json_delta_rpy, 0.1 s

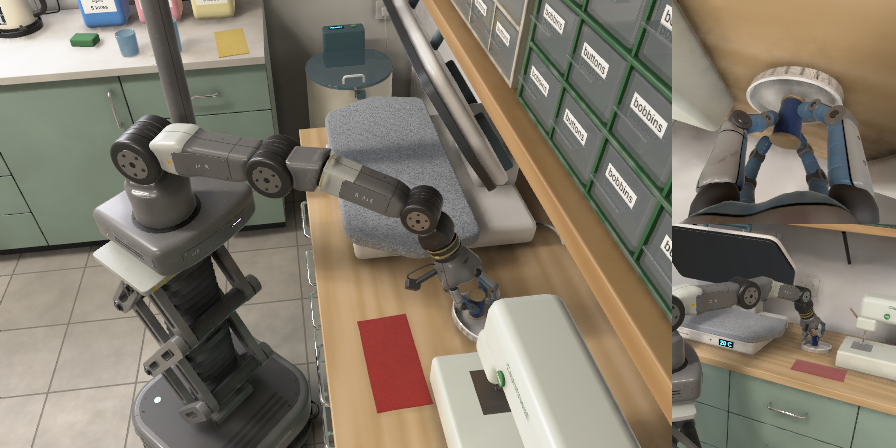R 654 221 58, 51 15 -84, -12 99 11, 24, tips 0 -17 123, 29 0 123, 0 20 125, -30 0 123. Camera 898 -470 897, -48 56 -67, 78 62 -3

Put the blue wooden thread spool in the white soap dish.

{"arm": {"position": {"x": -0.3, "y": -0.7, "z": -1.6}, "grip": 0.07}}
